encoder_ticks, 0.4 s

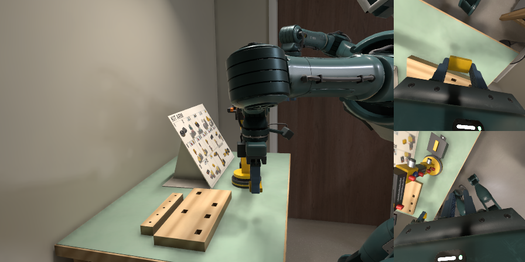R joints 117 39 -92 116 -65 93 107, 359 -118 1070, 1 0 -100, -49 -87 0, 20. L joints 100 65 -113 133 82 -75 98, 329 237 875, 3 -1 -100, -49 87 -2, 47. Torso joints 363. Base. Camera 3 922 1164, 58 -79 -18, -81 -58 -5
3376,2487,996,3370,1305,3111,3269,20,3183,2790,758,3566,2975,1190,3159,47,363,0,0,2048

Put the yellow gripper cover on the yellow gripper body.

3376,2487,996,3371,1305,3111,3269,20,3251,2732,825,3559,3093,1136,2997,38,363,0,0,2048
